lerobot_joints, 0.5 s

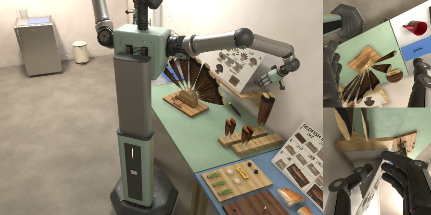R joints 40 120 -78 71 -50 68 -67, 219 -731 387, 45 41 -79, -65 76 3, 13, tips 0 -16 144, 23 16 146, 0 15 146, -23 15 146. L joints 151 30 -128 105 -76 48 -17, 479 199 563, 0 0 -100, 99 16 0, 126, tips 0 76 145, 23 -74 147, 0 -74 147, -23 -74 147. Torso joints 942. Base. Camera -1320 -554 1120, 80 25 -54, 31 -95 1
{"right_j1.pos": 39.8, "right_j2.pos": 119.9, "right_j3.pos": -77.9, "right_j4.pos": 71.1, "right_j5.pos": -49.6, "right_j6.pos": 68.3, "right_j7.pos": -66.7, "right_grip.pos": 10, "right_thumb_x.pos": 0.0, "right_thumb_y.pos": -16.0, "right_thumb_z.pos": 144.3, "right_index_x.pos": 23.0, "right_index_y.pos": 15.8, "right_index_z.pos": 146.2, "right_middle_x.pos": 0.0, "right_middle_y.pos": 14.9, "right_middle_z.pos": 146.2, "right_ring_x.pos": -23.0, "right_ring_y.pos": 15.3, "right_ring_z.pos": 146.4, "left_j1.pos": 150.7, "left_j2.pos": 30.1, "left_j3.pos": -128.1, "left_j4.pos": 105.3, "left_j5.pos": -76.0, "left_j6.pos": 47.9, "left_j7.pos": -17.4, "left_grip.pos": 100, "left_thumb_x.pos": 0.0, "left_thumb_y.pos": 75.7, "left_thumb_z.pos": 144.9, "left_index_x.pos": 23.0, "left_index_y.pos": -74.1, "left_index_z.pos": 146.5, "left_middle_x.pos": 0.0, "left_middle_y.pos": -74.1, "left_middle_z.pos": 146.5, "left_ring_x.pos": -23.0, "left_ring_y.pos": -74.1, "left_ring_z.pos": 146.5, "t1.pos": 941.7, "forward.pos": 0.0, "left.pos": 0.0, "turn_left.pos": 0.0}

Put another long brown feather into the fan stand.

{"right_j1.pos": 38.3, "right_j2.pos": 113.4, "right_j3.pos": -85.1, "right_j4.pos": 59.0, "right_j5.pos": -44.6, "right_j6.pos": 74.7, "right_j7.pos": -69.5, "right_grip.pos": 12, "right_thumb_x.pos": 0.0, "right_thumb_y.pos": -17.1, "right_thumb_z.pos": 144.4, "right_index_x.pos": 23.0, "right_index_y.pos": 14.4, "right_index_z.pos": 146.2, "right_middle_x.pos": 0.0, "right_middle_y.pos": 15.3, "right_middle_z.pos": 146.8, "right_ring_x.pos": -23.0, "right_ring_y.pos": 15.1, "right_ring_z.pos": 146.4, "left_j1.pos": 150.7, "left_j2.pos": 30.1, "left_j3.pos": -128.2, "left_j4.pos": 105.3, "left_j5.pos": -76.1, "left_j6.pos": 47.9, "left_j7.pos": -17.5, "left_grip.pos": 100, "left_thumb_x.pos": 0.0, "left_thumb_y.pos": 75.8, "left_thumb_z.pos": 144.9, "left_index_x.pos": 23.0, "left_index_y.pos": -74.1, "left_index_z.pos": 146.5, "left_middle_x.pos": 0.0, "left_middle_y.pos": -74.1, "left_middle_z.pos": 146.5, "left_ring_x.pos": -23.0, "left_ring_y.pos": -74.1, "left_ring_z.pos": 146.5, "t1.pos": 941.7, "forward.pos": -0.1, "left.pos": 0.0, "turn_left.pos": 0.0}
